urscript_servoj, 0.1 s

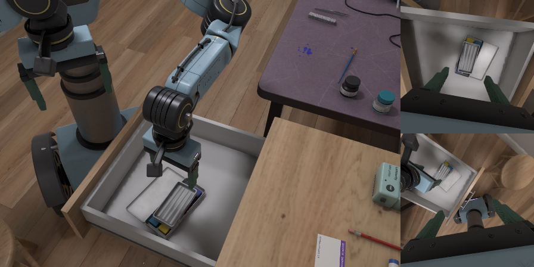R joints 90 14 -73 93 -89 107 -101, 422 -14 359, 0 0 -100, 0 -100 0, 110. L joints 69 24 -75 76 70 -91 -3, 525 134 153, 1 0 -100, -79 -61 -1, 82. Torso joints 155. Camera 943 28 810, -59 24 -77, 37 93 0
servoj([1.5762, 0.2418, -1.2768, 1.6225, -1.5494, 1.8653, -1.7570]) # right
rq_move(0) # right
servoj([1.2033, 0.4113, -1.3088, 1.3217, 1.2135, -1.5871, -0.0476]) # left
rq_move(65) # left
set_torso([0.155])

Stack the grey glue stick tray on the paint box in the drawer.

servoj([1.2418, 0.4185, -1.2835, 1.3496, 1.2419, -1.6456, -0.0355]) # left
